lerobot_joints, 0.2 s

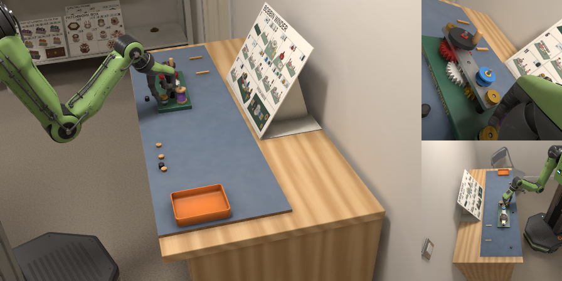R joints 14 -5 115 -92 -10, 519 -122 62, 0 -3 -100, 99 16 0, 14, tips 14 26 124, 15 67 125, 7 44 72, -10 41 64. Torso joints 700. Base. Camera -99 -1353 780, 45 70 -55, 82 -57 -6
{"j1.pos": 13.8, "j2.pos": -4.7, "j3.pos": 115.3, "j4.pos": -92.5, "j5.pos": -10.0, "grip.pos": 15, "thumb_x.pos": 14.4, "thumb_y.pos": 26.4, "thumb_z.pos": 124.2, "index_x.pos": 15.1, "index_y.pos": 67.0, "index_z.pos": 124.8, "middle_x.pos": 6.8, "middle_y.pos": 43.8, "middle_z.pos": 71.9, "ring_x.pos": -10.2, "ring_y.pos": 41.2, "ring_z.pos": 63.5, "t1.pos": 700.4, "forward.pos": 0.0, "left.pos": 0.0, "turn_left.pos": 0.0}

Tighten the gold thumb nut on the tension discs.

{"j1.pos": 13.8, "j2.pos": -4.7, "j3.pos": 115.4, "j4.pos": -92.5, "j5.pos": -9.9, "grip.pos": 16, "thumb_x.pos": 5.4, "thumb_y.pos": 26.4, "thumb_z.pos": 124.2, "index_x.pos": 25.1, "index_y.pos": 67.0, "index_z.pos": 124.8, "middle_x.pos": 6.7, "middle_y.pos": 43.8, "middle_z.pos": 71.9, "ring_x.pos": -10.3, "ring_y.pos": 41.2, "ring_z.pos": 62.8, "t1.pos": 700.3, "forward.pos": 0.0, "left.pos": 0.0, "turn_left.pos": 0.0}
